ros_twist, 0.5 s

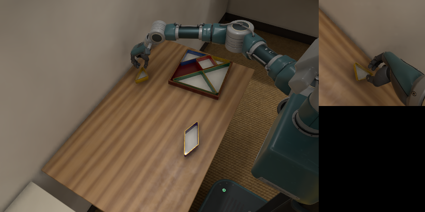R 736 -199 80, -7 -2 -100, 96 28 -8, 20, tips 15 29 124, 24 64 125, 6 64 126, -10 40 66, -21 39 59. Camera 168 436 908, 35 -47 -81, -83 -56 -3

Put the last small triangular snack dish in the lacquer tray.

twist: {linear: {x: 0.024, y: 0.024, z: -0.052}, angular: {x: 0.00, y: 0.00, z: -0.04}}
gripper: {position: 0.020}
thumb: {thumb_x: 0.000, thumb_y: 0.000, thumb_z: 0.000}
index: {index_x: 0.000, index_y: 0.000, index_z: 0.000}
middle: {middle_x: 0.000, middle_y: 0.000, middle_z: 0.000}
ring: {ring_x: 0.000, ring_y: 0.000, ring_z: 0.000}
little: {little_x: 0.000, little_y: 0.000, little_z: 0.000}
